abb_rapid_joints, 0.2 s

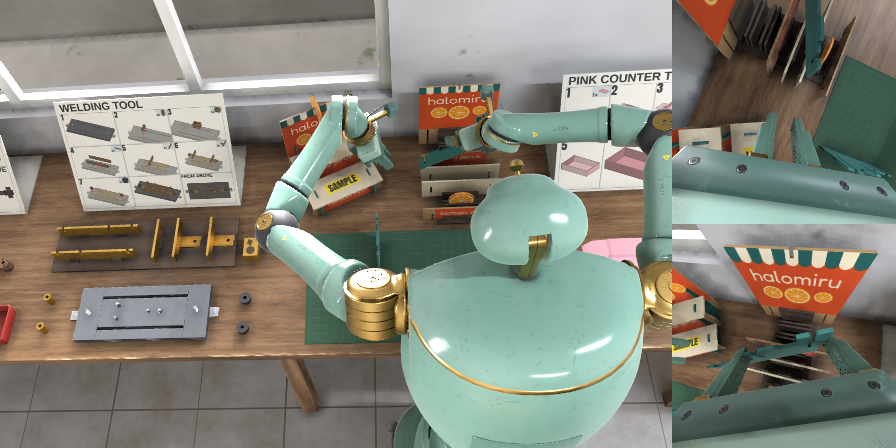R joints 107 15 -106 97 -142 69 54, 579 25 202, 60 25 -77, 39 -92 1, 93. L joints 68 44 -51 90 -129 106 -77, 545 218 158, 6 -41 -91, -99 -17 1, 20. Torso joints 311. Base. Camera -429 197 1507, 51 9 -86, 1 -100 -10
T_ROB_R: MoveAbsJ [106.7,15.2,-105.5,97.1,-141.7,68.8,54.1], vmax, fine, tool0;
T_ROB_R: g_MoveTo 93.1;
T_ROB_L: MoveAbsJ [67.5,44.2,-51.3,90.0,-128.9,106.4,-76.5], vmax, fine, tool0;
T_ROB_L: g_MoveTo 19.9;
Set_torso [311.0];
Set_base [0.0,0.0,0.0];

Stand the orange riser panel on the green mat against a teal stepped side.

T_ROB_R: MoveAbsJ [105.6,17.6,-105.1,102.6,-141.0,64.1,49.8], vmax, fine, tool0;
T_ROB_R: g_MoveTo 85.1;
T_ROB_L: MoveAbsJ [70.6,36.8,-54.4,85.6,-130.6,105.5,-76.2], vmax, fine, tool0;
Set_base [0.0,-0.1,0.0];
